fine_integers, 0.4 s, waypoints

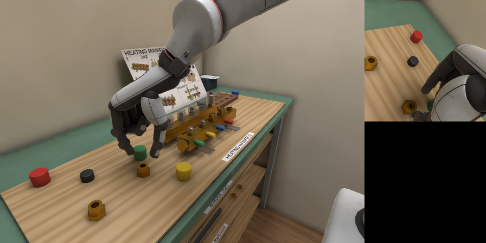R 548 278 79, 0 -1 -100, 87 50 -1, 21, tips 21 37 177, 21 97 178, 9 62 105, -14 57 93, -30 55 84. Base. Camera 209 499 321, 63 -66 -41, -73 -68 -2
54764,27754,7907,15670,27182,-175,2122,2107,3669,17674,2129,9674,17840,909,6168,10515,-1442,5711,9340,-3028,5538,8443,0,0,0

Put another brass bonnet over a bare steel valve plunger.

54865,27940,3525,15747,27172,-41,2109,2117,3678,17675,2179,9646,17836,897,6188,10548,-1385,5668,9320,-3020,5581,8384,3,-6,1
